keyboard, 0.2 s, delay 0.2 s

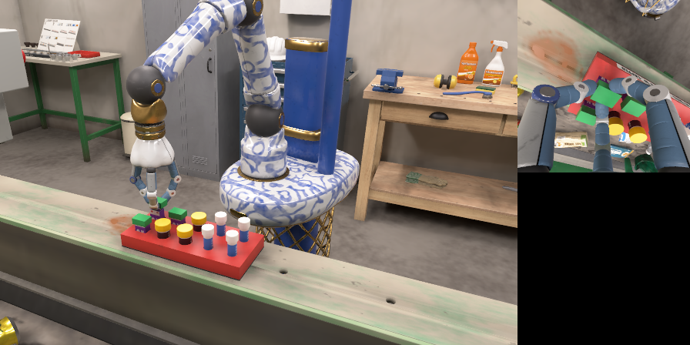R -213 422 794, 0 100 1, 92 0 -39, 20, tips 0 -18 144, 16 7 145, -17 7 145. Base. Camera 492, 1 40 91, 100 -2 0

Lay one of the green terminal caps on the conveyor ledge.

> x15 thumb 0 -7 4 index 7 4 7 middle -8 4 7
